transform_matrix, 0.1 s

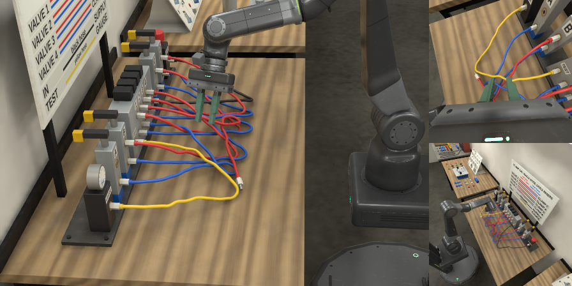R 555 134 160, 13 48 -87, 97 -25 1, 26. Base. Camera 302 1563 1025, 13 -83 -54, -99 -13 -5
matrix: 0.215 0.967 0.133 0.555 0.840 -0.253 0.479 0.134 0.498 0.009 -0.867 0.160; gripper: 0.026
base: 0.000 0.000 0.000

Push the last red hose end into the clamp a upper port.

matrix: -0.050 0.998 -0.030 0.519 0.866 0.058 0.496 0.162 0.497 -0.001 -0.868 0.146
